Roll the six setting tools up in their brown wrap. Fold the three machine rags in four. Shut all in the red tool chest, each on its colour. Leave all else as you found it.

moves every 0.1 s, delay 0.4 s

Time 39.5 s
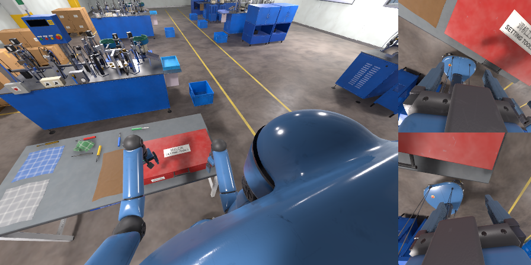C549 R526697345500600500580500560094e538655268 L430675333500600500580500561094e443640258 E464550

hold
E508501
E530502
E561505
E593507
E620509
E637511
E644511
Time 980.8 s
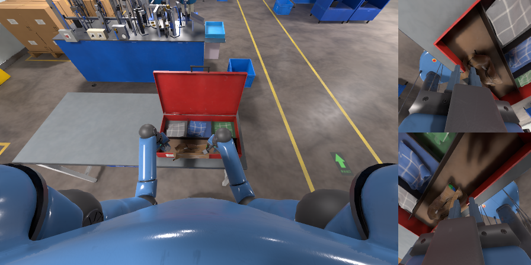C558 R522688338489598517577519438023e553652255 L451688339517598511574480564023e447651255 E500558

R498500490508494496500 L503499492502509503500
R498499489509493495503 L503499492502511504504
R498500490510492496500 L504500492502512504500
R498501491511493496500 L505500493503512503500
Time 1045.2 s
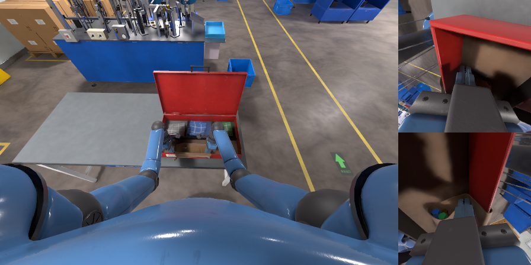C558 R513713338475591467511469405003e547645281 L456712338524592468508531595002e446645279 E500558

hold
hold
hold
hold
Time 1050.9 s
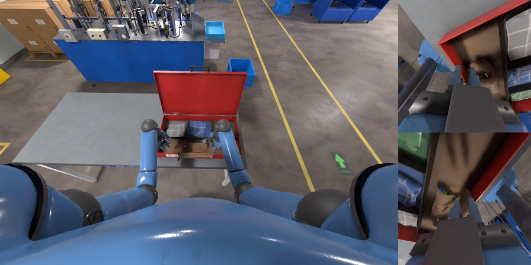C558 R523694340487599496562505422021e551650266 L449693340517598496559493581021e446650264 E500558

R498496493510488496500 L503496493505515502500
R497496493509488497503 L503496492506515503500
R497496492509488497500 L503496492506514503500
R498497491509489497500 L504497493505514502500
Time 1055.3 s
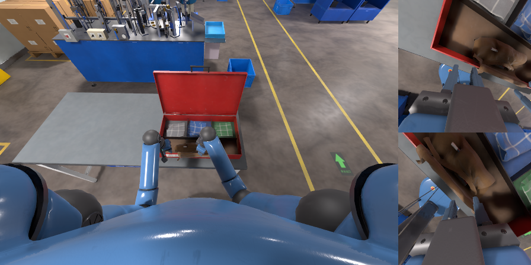C558 R506690334491599508548497588040e548650261 L453688332510599514596487525031e448652247 E500558

R493504501499485499505
R493503501499487499500
R494502501499490499497
R496501501499493500500
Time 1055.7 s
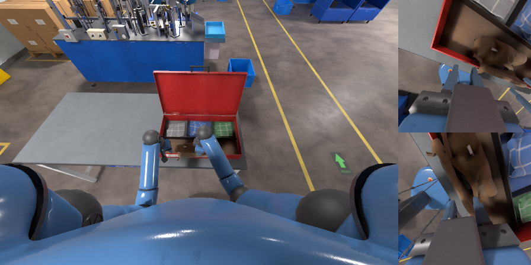C558 R502691334492600504524498597041e545649264 L453688332510599514596487525031e448652247 E500558

R498500500
R500500499500499500507
hold
R500500500
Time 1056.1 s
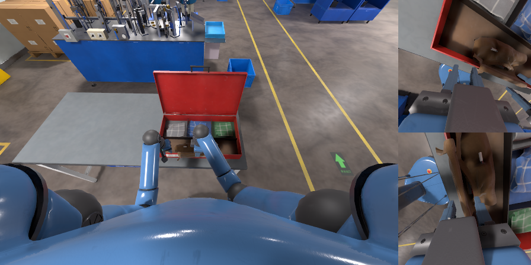C558 R499693335493600500504500600046e543649267 L453688332510599514596487525031e448652247 E500558

hold
hold
R499503501500500499500
R498506501500500498506
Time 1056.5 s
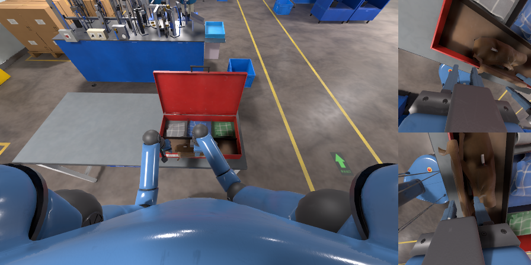C558 R499693335493600500501500600043e543648268 L453688332510599514596487525031e448652247 E500558

R497508501500500498500
R497510502500501497504
R498510502501501497500
R498510502501500497500
R499511501
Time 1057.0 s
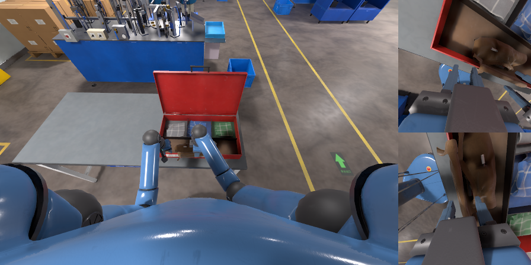C558 R498695335495600500501500600049e542648268 L453688332510599514596487525031e448652247 E500558

R499510501500500499500
R500511500500500499500
R500511500500500499504
R500510501
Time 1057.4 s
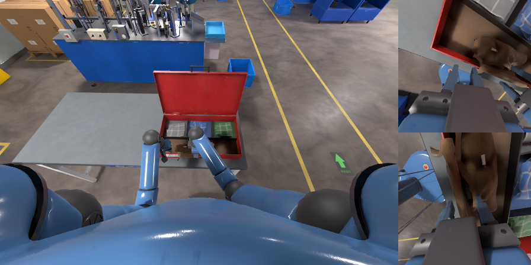C558 R497699336500600501501499600053e541648269 L453688332510599514596487525031e448652247 E500558

R500508501
R500507500
R500505500
hold
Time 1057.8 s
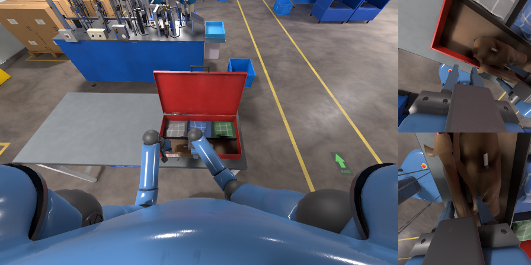C558 R497704336501600500502500600055e540647270 L453688332510599514596487525031e448652247 E500558

R500500500
R500500500500500501503
hold
R500499500500500500500
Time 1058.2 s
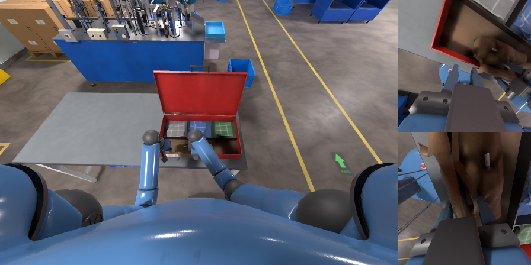C558 R497707337501600500502500600057e540647270 L453688332510599514596487525031e448652247 E500558

hold
R500500499500500500503
R500500499500500500494
hold
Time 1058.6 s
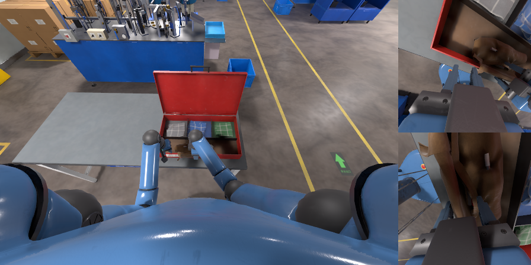C558 R497707337500600500502500600057e540647270 L453688332510599514596487525031e448652247 E500558

hold
hold
hold
R500500500
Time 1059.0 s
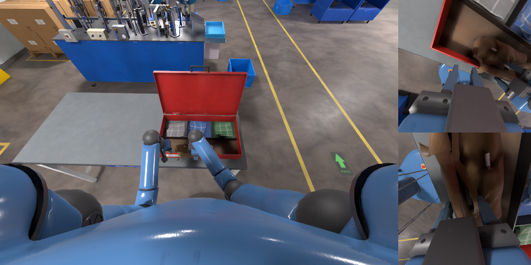C558 R497707337500600500502500600058e540647270 L453688332510599514596487525031e448652247 E500558

hold
R500501500
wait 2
R500500500
R500501500
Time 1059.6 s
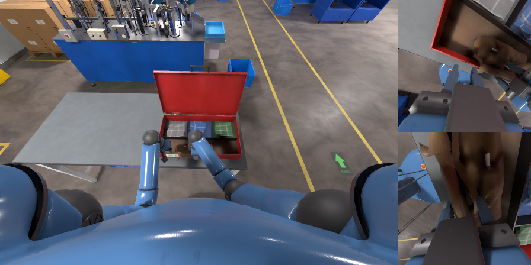C558 R497707337500600500502500600054e540647270 L453688332510599514596487525031e448652247 E500558

hold
R500501499
R500501498
R500501497
R500500497
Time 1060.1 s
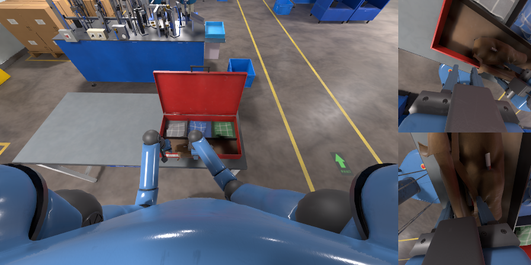C558 R497708337500600500502500600054e540647270 L453688332510599514596487525031e448652247 E500558

R500500497
R500500497
R500501498
R500501498
